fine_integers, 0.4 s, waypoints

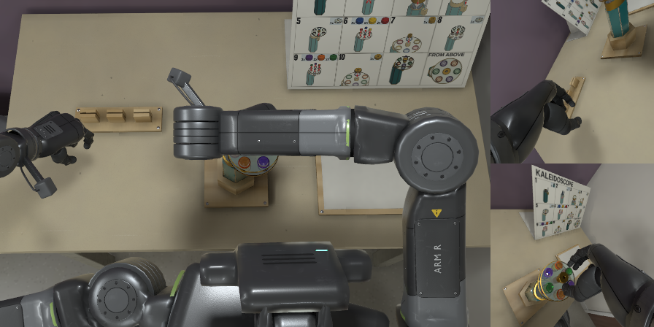R 351 109 251, 0 0 -100, 70 -71 0, 37, tips 15 21 124, 24 72 125, 6 73 126, -10 40 66, -21 39 60. L 278 453 128, 0 1 -100, -90 44 1, 13, tips 15 -27 125, 15 -67 125, 7 -44 74, -10 -40 66, -21 -39 60. Base. Camera 39 51 1091, 30 7 -95, 25 -97 1
35078,10901,25129,-29077,-11880,-76,3689,1501,2065,12394,2352,7226,12536,639,7282,12561,-991,3990,6595,-2101,3867,6002,27833,45287,12829,-16546,26638,155,1295,1529,-2719,12464,1535,-6653,12507,665,-4376,7422,-977,-3998,6610,-2092,-3867,5992,0,0,0

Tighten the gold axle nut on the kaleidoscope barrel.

36135,9168,26213,-28073,-14113,73,7171,1492,81,12444,2355,9293,12543,642,9252,12569,-995,3972,6573,-2076,3860,5997,27807,45295,12831,-16552,26643,162,1289,1533,-2722,12468,1536,-6603,12504,660,-4391,7431,-983,-4009,6578,-2115,-3912,5951,-1,-7,-3
